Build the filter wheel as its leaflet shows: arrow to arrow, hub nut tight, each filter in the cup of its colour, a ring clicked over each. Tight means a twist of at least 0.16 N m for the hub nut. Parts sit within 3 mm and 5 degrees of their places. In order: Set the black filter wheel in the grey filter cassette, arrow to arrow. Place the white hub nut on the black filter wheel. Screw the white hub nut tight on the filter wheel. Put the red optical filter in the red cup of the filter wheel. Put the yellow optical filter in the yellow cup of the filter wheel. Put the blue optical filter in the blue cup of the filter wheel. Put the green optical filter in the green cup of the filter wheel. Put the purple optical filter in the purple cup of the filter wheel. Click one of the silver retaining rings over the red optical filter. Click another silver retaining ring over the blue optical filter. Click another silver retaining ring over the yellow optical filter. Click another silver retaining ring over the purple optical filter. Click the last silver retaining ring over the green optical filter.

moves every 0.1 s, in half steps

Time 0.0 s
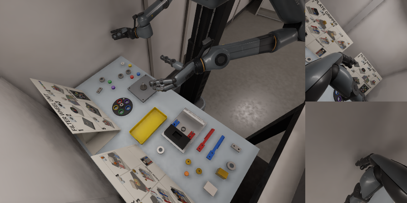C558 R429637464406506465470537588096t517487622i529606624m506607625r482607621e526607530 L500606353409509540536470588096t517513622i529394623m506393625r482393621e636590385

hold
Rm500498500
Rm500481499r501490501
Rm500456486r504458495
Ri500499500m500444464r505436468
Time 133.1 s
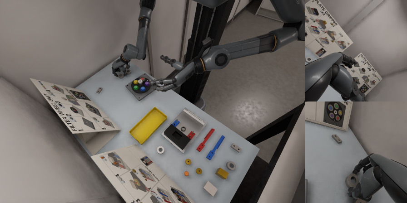C558 R432688426498600500401498512021t517520623i526571625m506544575r487540567e485611504 L500606353409509540536470588096t517513622i529394623m506393625r482393621e636589385

Rt500499500i500499500
Rt500506499i499494498m500500499r500500499
Rt501513498i499488497m500500497r500500497
Rt502518497i499485496
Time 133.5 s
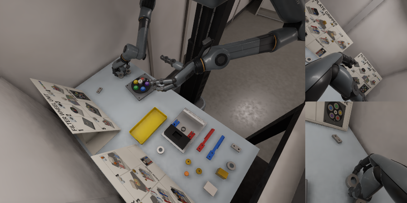C558 R432688426498600500401498512019t516521623i526569624m506544573r487540565e485611504 L500606352409509540536470588096t517513622i529394623m506393625r482393621e636589385

Rm500500497r500500497
Rt503517496i499484495m500500497r500500497
R500494500m500500497r500500497
R501474497m500500497r500500497
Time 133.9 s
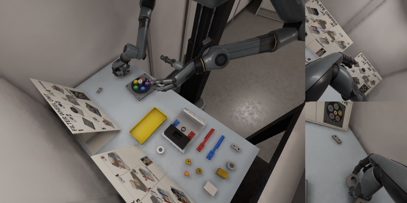C558 R432687426498600500401498512018t516522623i526569624m506544569r487540561e485611504 L500606352409509540536470588096t517513622i529394623m506393625r482393621e636589385

R507456495495498504500m500500497r500500497
R517446490485494512500
R528446484476490517500m500500497r500501498
R537452474471488521500
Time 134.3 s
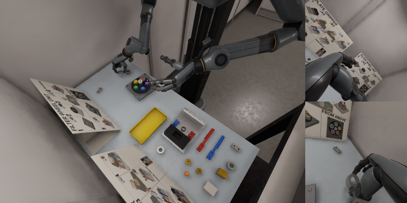C558 R436675422489599487401490507018t516522623i526569624m506544566r487541558e487611511 L500606352409509540536470588096t517513622i529394623m506393625r482393621e636589385

R545458467474488522500e515496529
R558460454478486521500m500501498r500501499
R566462442485484516500
R572466434493482511500
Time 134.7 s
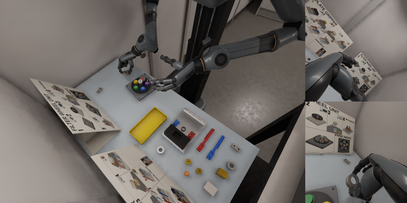C558 R448666411479594472403478499019t516522623i526569624m506545564r487542557e491611514 L500606353409509540536470588096t517513622i529394623m506393625r482393621e636589385

R575470431502480506500r500501499e508512463
R575478431512482498500e505514447
R568486433520484491500e506514434
R558498441526486484500
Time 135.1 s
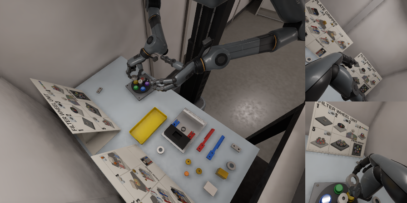C558 R464663397485597479403481484019t516522623i526569624m506545564r486543557e493614503 L500606353409509540536470588096t517513622i529394623m506393625r482393621e636589385

R548510449529486481500
R540528458529488481500
R531542468526490482500
R519546481
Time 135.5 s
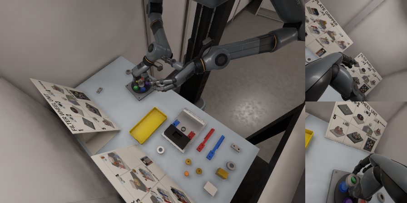C558 R472670390498600499403497474019t516522623i526569624m506545564r486543556e495615488 L500606352409509540536470588096t517513622i529394623m506393625r482393621e636589385

R508540493505498496500
R503524501
Rt504517497
hold
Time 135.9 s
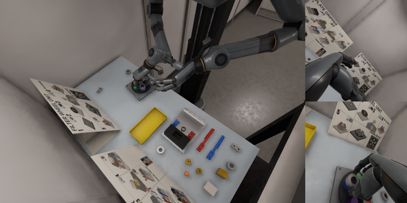C558 R473674389498600500403498474019t516522623i525569624m506545564r486543556e496615486 L500606353409509540536470588096t517513622i529394623m506393625r482393621e636589385

hold
hold
R500504500
R501510502
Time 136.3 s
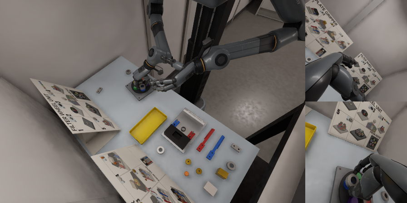C558 R473675389498600500403498474019t516522624i525569624m506545564r486543556e496615486 L500606352409509540536470588096t517513622i529394623m506393625r482393621e636589385

R501512504
R501510502
R500510500
R500510500
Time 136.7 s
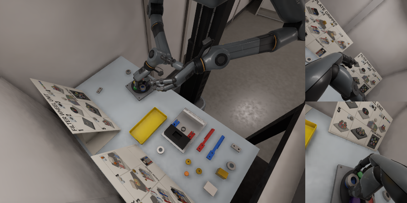C558 R473677390498600500403498474019t516522624i525569624m506545564r486543556e496615486 L500606353409509540536470588096t517513622i529394623m506393625r482393621e636589385

R500510500
R500510500
R500510500
R501510502e493500498
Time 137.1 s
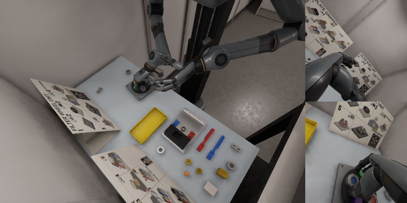C558 R473679390498600499403498474019t516522624i526569624m506545564r486543556e497615486 L500606353409509540536470588096t517513622i529394623m506393625r482393621e636589385

R500510500
R500514500
R500516500
R501516502t505517496
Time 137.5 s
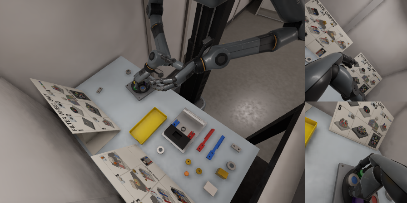C558 R473680390498600499403498474018t516522623i525568624m506545564r486543556e496615485 L500606353409509540536470588096t517513622i529394623m506393625r482393621e636589385

R500500500
hold
hold
hold
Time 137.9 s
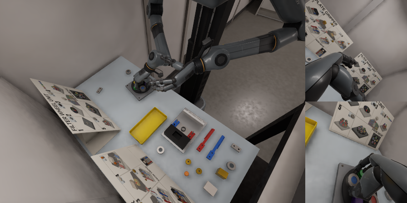C558 R473680390498600500403498474019t517522623i526569624m506545564r486543556e496615486 L500606352409509540536470588096t517513622i529394623m506393625r482393621e636590385

hold
hold
R500502500500498500500t502509498i499491498
Rt500501500i500499500
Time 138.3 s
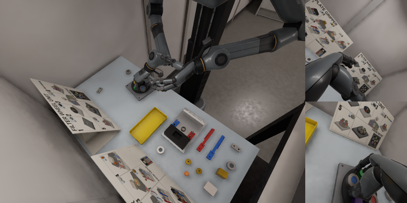C558 R473680390498600499404498473019t517521623i526569624m506545564r486543556e496615486 L500606353409509540536470588096t517513622i529394623m506393625r482393621e636589385

R500502500500498500500t500499500i500501500
Rt500499500i500502500
Rt500498500i500502500
R500498500t500497500i500502500
R500478500t500495500i500505500m500499504r500499503
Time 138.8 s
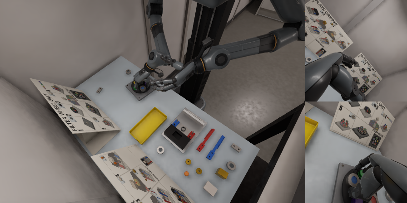C558 R473680390498600499404498472023t516519623i526572624m506545564r486543556e496615486 L500606352409509540536470588096t517513622i529394623m506393625r482393621e636589385

R499456503m500500506r500499505
R490436519494498506500m500500506r500499505
R478428540488496513500i500503500m500500506r500499506
R463444564483496519500t500498500i500503500m500499505r500499505e475490592
